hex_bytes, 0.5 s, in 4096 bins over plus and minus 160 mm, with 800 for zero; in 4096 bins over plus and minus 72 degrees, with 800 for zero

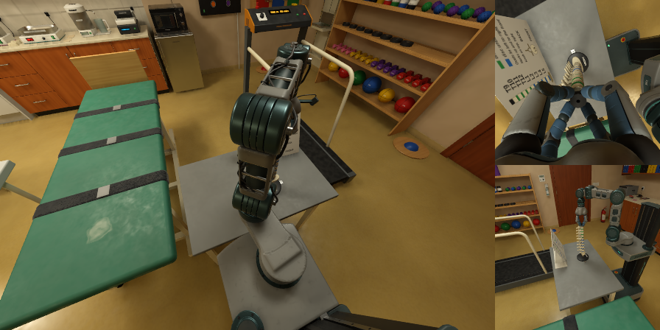R 130 437 516, 0 100 0, -71 0 -71, 24, tips 0 -21 157, 22 0 157, 0 22 157, -20 0 157. Base. Head -22 52. Camera 858, 0 78 62, 100 0 0

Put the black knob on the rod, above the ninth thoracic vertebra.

8067FB82F800800800F158008008007F17F37F18008008007F17F3801800800800800800
